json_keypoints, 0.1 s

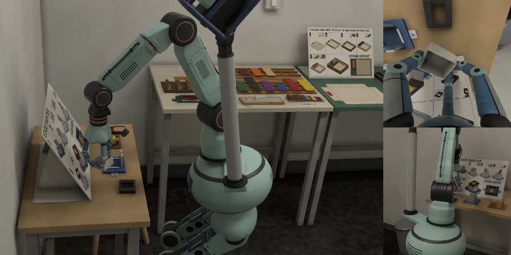R 362 244 120, -1 3 -100, 39 92 2, 45, tips 0 -57 149, 13 12 147, -13 12 147. Base. Camera 58 1766 1070, 0 -89 -46, -100 -4 8
{"arm": {"points": [363.1, 240.2, 240.4, 349.4, 213.6, 119.6, 374.9, 273.9, 121.2], "thumb": [0.0, -56.8, 149.4], "index": [13.3, 11.8, 147.5], "middle": [-13.1, 11.7, 147.4]}, "base": [0.0, 0.0, 0.000]}

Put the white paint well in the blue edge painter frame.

{"arm": {"points": [362.1, 192.6, 233.3, 353.7, 170.3, 113.0, 360.3, 220.5, 113.9], "thumb": [0.0, -39.1, 148.7], "index": [9.6, 1.2, 144.3], "middle": [-8.7, 0.0, 143.5]}, "base": [0.0, -0.1, 0.000]}
